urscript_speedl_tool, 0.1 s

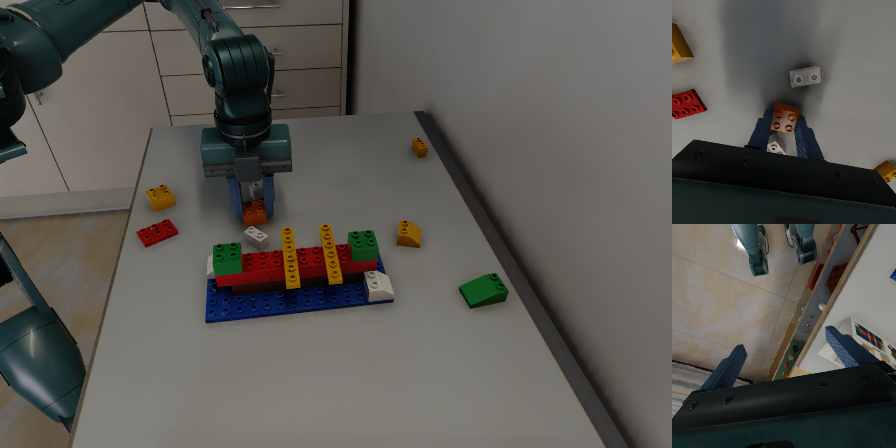R -390 178 102, 0 100 0, 73 0 68, 110. L -109 432 524, 0 100 0, 99 0 14, 30. Base. Camera 463, 1 66 75, 100 -2 0

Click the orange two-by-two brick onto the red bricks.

speedl(in_tool([0.000, 0.000, 0.000, 0.00, 0.00, 0.00]), a=5) # right
rq_move(0) # right
speedl(in_tool([0.006, 0.000, -0.038, 0.00, 0.00, -0.04]), a=5) # left
rq_move(205) # left
set_base([0.000, 0.000, 0.00])
